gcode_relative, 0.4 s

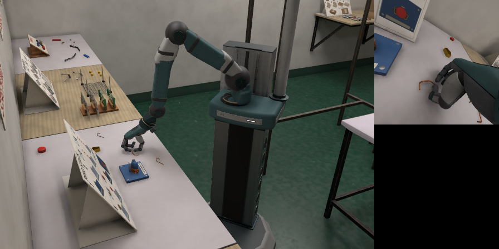R 341 -389 -5, 12 5 -99, 40 -92 0, 2, tips 18 34 106, 19 60 108, 7 43 74. Base. Camera 1541 435 916, -80 -37 -47, -42 91 2

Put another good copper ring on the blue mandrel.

G91 G1 X-0.1 Y-0.3 Z-0.6 A0.0 B0.0 C0.0 S0.0
M100 (thumb) 0.0 4.2 0.5
M100 (index) 0.1 -4.2 0.4
